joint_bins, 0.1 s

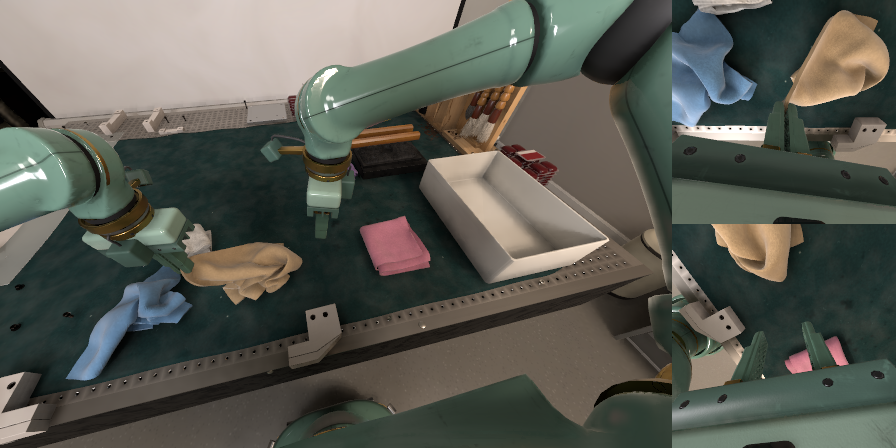R joints 127 23 -113 109 131 -77 23, 454 -54 966, 3 10 -99, 97 -24 0, 44. L joints 92 52 -77 122 128 -115 98, 430 201 941, 0 -7 -100, -16 -98 7, 3. Torso joints 259. Base. Camera 175 -17 1290, 63 -15 -76, -22 -97 0

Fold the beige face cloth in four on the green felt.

128 128 128 128 128 128 128 101 126 128 132 125 130 125 116 0 128 128 128 128
